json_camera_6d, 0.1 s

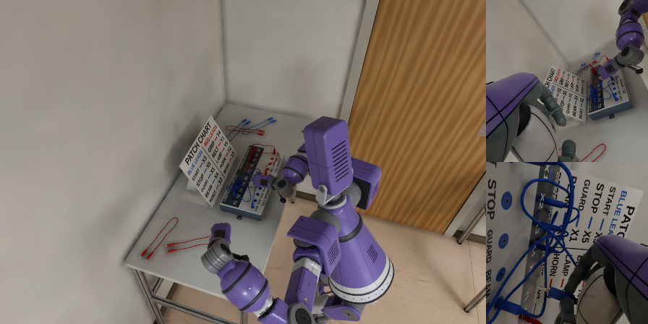R 86 70 1819, -2 -34 94, -100 2 -1, 1, tips 17 34 106, 19 56 108, 6 45 63, -10 43 56. L -60 274 1215, 0 50 87, 1 87 -50, 11, tips 18 -29 107, 17 -65 108, 6 -43 74, -10 -40 66. Base. Camera 1466, -1 -71 -70
{"right": {"position": [0.086, 0.070, 1.819], "rotation": [0.015, 0.940, 0.341, -1.000, 0.020, -0.010], "gripper": 0.001, "thumb": [0.017, 0.034, 0.106], "index": [0.019, 0.056, 0.108], "middle": [0.006, 0.045, 0.063], "ring": [-0.010, 0.043, 0.056]}, "left": {"position": [-0.060, 0.274, 1.215], "rotation": [1.000, -0.012, 0.009, 0.015, 0.866, -0.499], "gripper": 0.011, "thumb": [0.018, -0.029, 0.107], "index": [0.017, -0.065, 0.108], "middle": [0.006, -0.043, 0.074], "ring": [-0.010, -0.040, 0.066]}, "base": [0.000, 0.000, 0.000]}

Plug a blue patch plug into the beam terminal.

{"right": {"position": [0.087, 0.073, 1.820], "rotation": [0.015, 0.940, 0.340, -1.000, 0.020, -0.010], "gripper": 0.000, "thumb": [0.018, 0.039, 0.104], "index": [0.019, 0.050, 0.105], "middle": [0.006, 0.045, 0.064], "ring": [-0.010, 0.042, 0.057]}, "left": {"position": [-0.060, 0.274, 1.215], "rotation": [1.000, -0.012, 0.009, 0.015, 0.866, -0.499], "gripper": 0.011, "thumb": [0.017, -0.028, 0.107], "index": [0.017, -0.066, 0.108], "middle": [0.006, -0.043, 0.074], "ring": [-0.010, -0.040, 0.066]}, "base": [0.000, 0.000, 0.000]}
